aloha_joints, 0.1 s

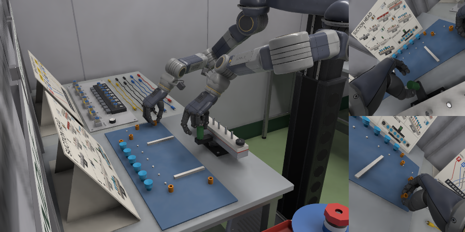R joints 66 48 -89 97 29 -63 32, 523 -254 20, 0 0 -100, 100 0 0, 7, tips 15 34 124, 23 57 125, 6 55 125, -10 43 55, -22 42 51. L joints 13 93 -112 102 50 -71 102, 467 0 90, -1 0 -100, -100 1 1, 49, tips 16 -12 125, 23 -75 125, 7 -76 125, -10 -40 66, -21 -39 60. Torso joints 623. Base. Camera 946 848 625, -38 -81 -45, -90 44 -3
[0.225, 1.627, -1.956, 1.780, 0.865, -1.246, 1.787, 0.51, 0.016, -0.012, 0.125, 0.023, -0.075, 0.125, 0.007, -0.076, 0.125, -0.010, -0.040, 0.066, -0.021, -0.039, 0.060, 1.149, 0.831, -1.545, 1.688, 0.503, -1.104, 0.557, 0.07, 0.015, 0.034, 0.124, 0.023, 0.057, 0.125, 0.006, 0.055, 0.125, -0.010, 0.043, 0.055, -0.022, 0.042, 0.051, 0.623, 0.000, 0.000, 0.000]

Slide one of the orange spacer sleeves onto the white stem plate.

[0.250, 1.628, -1.965, 1.763, 0.859, -1.218, 1.762, 0.38, 0.014, -0.020, 0.124, 0.023, -0.076, 0.125, 0.007, -0.076, 0.125, -0.010, -0.040, 0.066, -0.021, -0.039, 0.059, 1.145, 0.831, -1.544, 1.682, 0.504, -1.101, 0.557, 0.00, 0.015, 0.042, 0.121, 0.023, 0.053, 0.123, 0.006, 0.052, 0.124, -0.010, 0.043, 0.056, -0.021, 0.042, 0.051, 0.623, 0.000, 0.000, 0.000]
